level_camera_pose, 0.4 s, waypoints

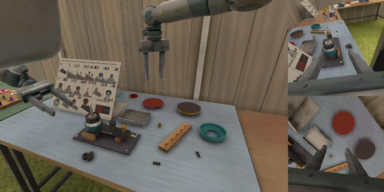R 43 222 709, 0 100 0, 96 0 29, 60. L -351 300 553, 84 41 -36, -39 -1 -92, 78. Base. Camera 431, -1 42 91, 100 2 0
R511556427500600500596500529060 L412575388584541464461499408078 B500500500

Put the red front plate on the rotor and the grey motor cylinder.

R511579427 L412575388584540464461499408078
